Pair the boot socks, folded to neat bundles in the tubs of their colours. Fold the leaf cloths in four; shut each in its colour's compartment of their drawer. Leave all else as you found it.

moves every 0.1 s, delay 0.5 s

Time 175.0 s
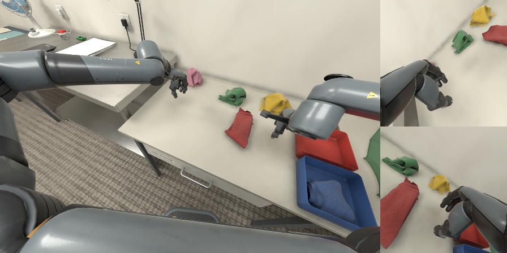C552 R581595321508599510561488578047t517515623i526578624m506578624r485579621e623519236 L486591373499600499438499422034t517478624i526428625m506428625r485427621e401528299 E506552

R469518507502505498500
R472522506502505498500
R476524504502504498500e468513539
R485524502502503498500e476512528
R494522501501502499500
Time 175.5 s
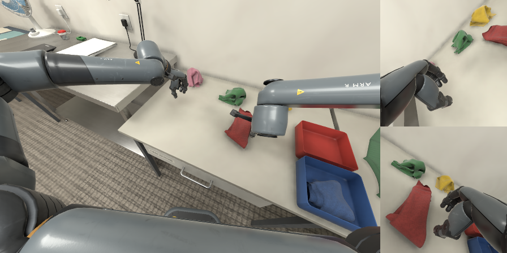C552 R565601325511599511568484572047t517515623i526578624m506578624r485579621e613513264 L486592373499600499438499422034t517478624i526428625m506428625r485427621e401528299 E506552

R499518501
R501514501
R501508501
hold
R500500499
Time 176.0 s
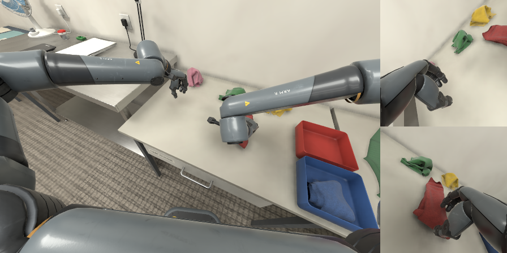C552 R553613327516598514573479565047t517515623i526578624m506578624r485579621e597518286 L486591373499600499438499422034t517478624i526428625m506428625r485427621e401528299 E506552

hold
hold
R501503500
R501505500
R500505500
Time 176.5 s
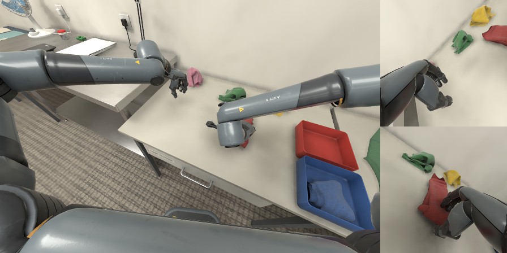C552 R553618328516598514573479565047t517515623i526578624m506578624r485579621e595522289 L486591373499600499438499422034t517478624i526428625m506428625r485427621e401528299 E506552

R500503501
hold
hold
hold
Rt501501500r500495500
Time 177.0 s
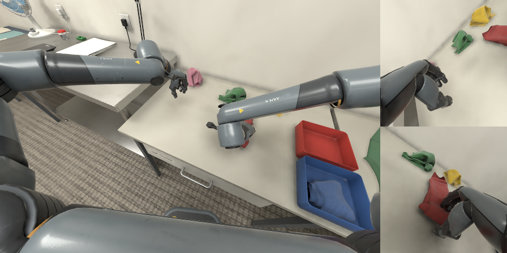C552 R553619328516598513573479565047t516515623i526578624m506578624r485579621e595523290 L486591373499600499438499422034t517478624i526428625m506428625r485427621e401528299 E506552

Rt501509500i500496500m500498500r501494500
R501502500t502520497i499489499m500494499
Rt503531492i499483497m500491498
Rt500495500i500501500m500500501r500502500
R499500500t499484503i501508501m500503501
R499500500t499477504i501511502
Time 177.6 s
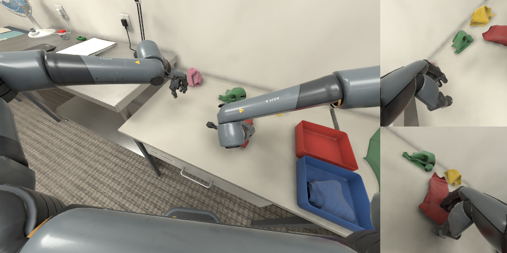C552 R553619328515598513573480565046t516515623i526578624m506578624r485576621e595523290 L486591373499600499438499422034t517478624i526428625m506428625r485427621e401528299 E506552

Rt500491501i501507501r500501500
R501502500t500493501i500501500
Ri500499500
Rt500498501i500498500r500497500
Rt500507499i500496499m500498499r500495500
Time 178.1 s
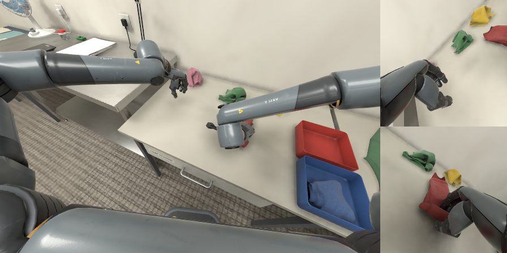C552 R553620328516598514573479565034t517524623i526574624m506575625r485575621e595523290 L486591373499600499438499422034t517478624i526428625m506428625r485427621e401528299 E506552

Rt501518496i499490498m500495499
Rt502529492i499485497m500491498
Rt502522494r500498500
R500500500t499484504i500505502m500502501r500502500
R500501500t498478506i500506502m500502502r500499500
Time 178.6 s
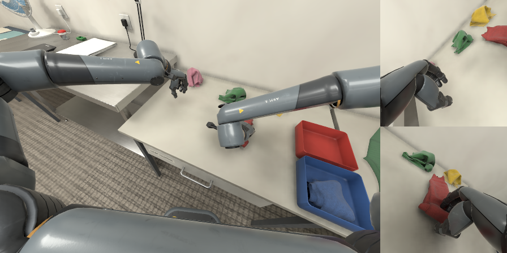C552 R553619328516598514573479565039t517520623i526576625m506575624r485574621e595523290 L486591373499600499438499422034t517478624i526428625m506428625r485427621e401528299 E506552

Rt498478505i500505502
R500502500t499495502i500500501r500495500
Rt500507499i500495499m500498499r500495500
Rt502518495i499489497m500495498
Rt502521493i499488496m500494498r500497500
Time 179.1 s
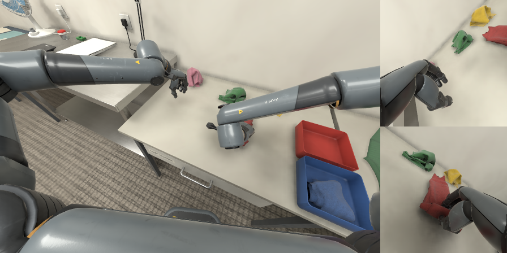C552 R554620328516598514573479565018t518534622i525568624m506570624r485571621e595523290 L486591373499600499438499422034t517478624i526428625m506428625r485427621e401528299 E506552

Rt503525489i499485495m500492498
Rt503520490i499486495m500493498r500498500
R500501500t503518492i499487496r500498500
R500502500t502515494i499488497m500495499r500498500
Rt501508497i499491498m500496500r500498500
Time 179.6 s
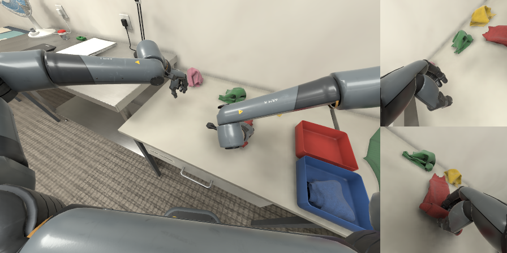C552 R554620328516598514573479565010t518538621i525564623m506567623r486565621e595523290 L486591373499600499438499422034t517478624i526428625m506428625r485427621e401528299 E506552

Rt501504499i499493499m500497500r500497500
Rt500500501i500496499m500498500
R500503500t500493503i500500501m500500501r500498500
Rt500499501i500498500m500499500
Rt501509497i499493498m500496499r500499500
R500502499t502516494i499490497m500495499r500498500
Rt501512495i499491497
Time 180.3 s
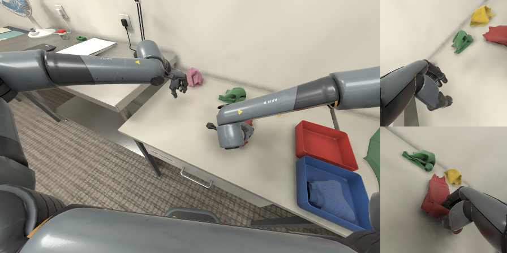C552 R554620328516598514573479565004t518542620i525562624m506564624r486562621e595523290 L486591373499600499438499422034t517478624i526428625m506428625r485427621e401528299 E506552

R500503499t503520491i499486495m500493498
Rt504528485i498482493m500491496
hold
R500502499m500491497r500499500
Rt504528485i498481493m500491497
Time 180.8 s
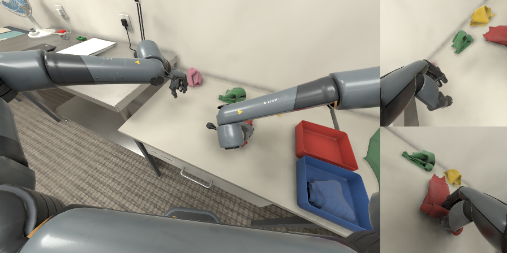C552 R554620329516598514573478565005t517541622i525561624m506563624r486559621e594523290 L486591373499600499438499422034t517478624i526428625m506428625r485427621e401528299 E506552

R500503499r500498500
Rm500490496
Rt505529485i498481492
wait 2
R500498500i498480492m500489496r500498500
R501494500498499502500
R501490502497498503500
R502486503497498503500t505530484
R503484504496497504500
R503484505496496504500
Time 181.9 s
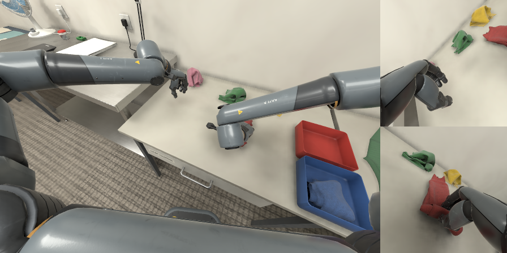C552 R554620329516598514573478565003t517542622i525560624m506562624r486557621e595523290 L486591373499600499438499422034t517478624i526428625m506428625r485427621e401528299 E506552

R503485506496496504500
R504485508495495505500
R505485510495494505500
R506486510495494505500
R507488511495495505500
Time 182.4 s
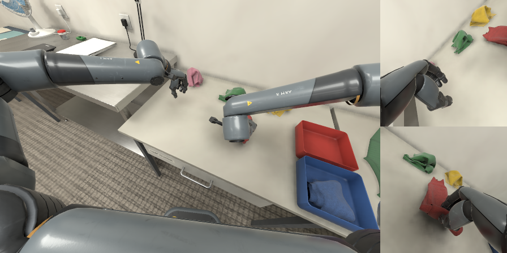C552 R554614329511599510572485568002t517542622i525560624m506561624r487556622e599519285 L486591373499600499438499422034t517478624i526428625m506428625r485427621e401528299 E506552

R507490512495495505500
R506492513494495504500
R507493514494494504500
R507493515495494504500
R508494515495495504500
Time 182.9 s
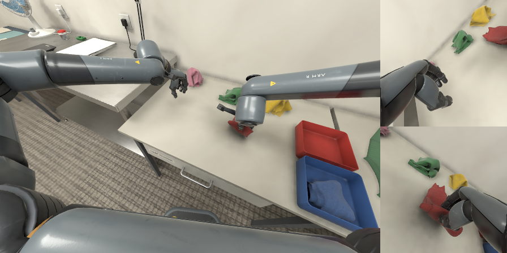C552 R556607334502600502565497576002t517541622i525560624m506561624r487556622e606515275 L486591373499600499438499422034t517478624i526428625m506428625r485427621e401528299 E506552

R508496515494495504500r500499499
R508498515494495504500i498480491m500490496
R507499515495495504500
R507501515495494504500
R508504514495495503500
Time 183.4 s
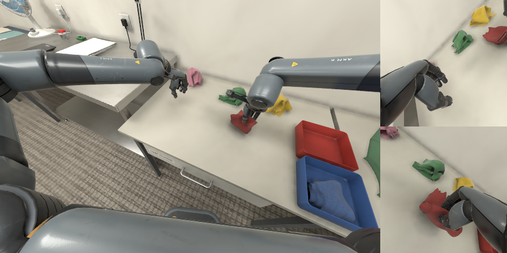C552 R560602341495599491557510582002t517541622i525560624m506561624r487556622e610516271 L486591373499600499438499422034t517478624i526428625m506428625r485427621e401528299 E506552

R508506514495495503500
R507509513495495503500
R507510513496495502500
R506510512496496502500
R505511511497497502500
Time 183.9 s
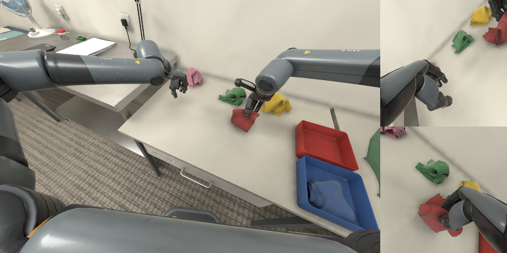C552 R564601348489597480548523585002t518541622i525560624m506560624r487556621e611518272 L486591373499600499438499422034t517478624i526428625m506428625r485427621e401528299 E506552

R504511508498498501500
R504510506
R503508504
R502506503
R501503502501500500500
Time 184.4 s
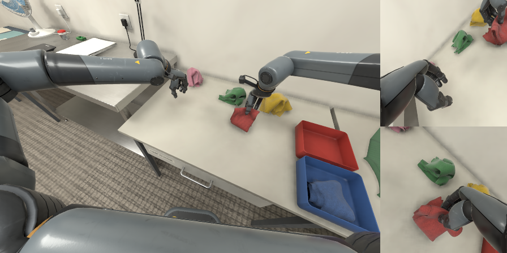C552 R568606355487595470539533586002t518541622i525559624m506560624r487555621e609523276 L486591373499600499438499422034t517478624i526428625m506428625r485427621e401528299 E506552

hold
R500500499
Re499496500
hold
hold
